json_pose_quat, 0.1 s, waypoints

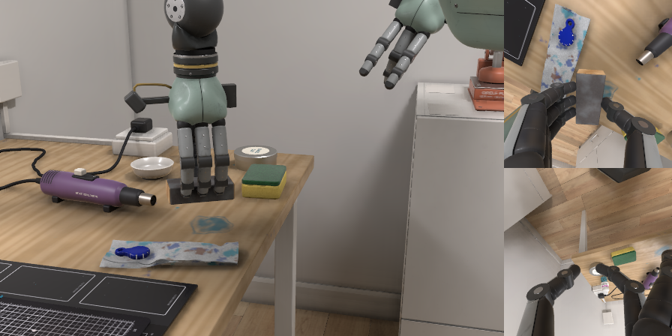R 418 -101 196, 33 18 -93, -50 87 -1, 23, tips 0 -21 145, 23 102 129, 0 19 147, -23 103 129. L 374 294 88, 0 0 -100, 96 -28 0, 35, tips 0 28 145, 23 -25 146, 0 -25 146, -23 -24 147. Camera -371 639 366, 82 -48 -31, -50 -86 -1
{"right": {"position": [0.418, -0.101, 0.196], "rotation": [0.185, -0.255, 0.948, 0.047], "gripper": 0.023, "thumb": [0.000, -0.021, 0.145], "index": [0.023, 0.102, 0.129], "middle": [0.000, 0.019, 0.147], "ring": [-0.023, 0.103, 0.129]}, "left": {"position": [0.374, 0.294, 0.088], "rotation": [0.002, -0.801, -0.599, 0.001], "gripper": 0.035, "thumb": [0.000, 0.028, 0.145], "index": [0.023, -0.025, 0.146], "middle": [0.000, -0.025, 0.146], "ring": [-0.023, -0.024, 0.147]}}

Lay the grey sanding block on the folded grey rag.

{"right": {"position": [0.418, -0.100, 0.196], "rotation": [0.186, -0.256, 0.947, 0.047], "ring": [-0.023, 0.102, 0.129]}, "left": {"position": [0.347, 0.311, 0.078], "rotation": [0.001, -0.834, -0.552, 0.001], "gripper": 0.021, "thumb": [0.000, 0.016, 0.141], "index": [0.023, -0.019, 0.145], "middle": [0.000, -0.020, 0.145], "ring": [-0.023, -0.017, 0.145]}}
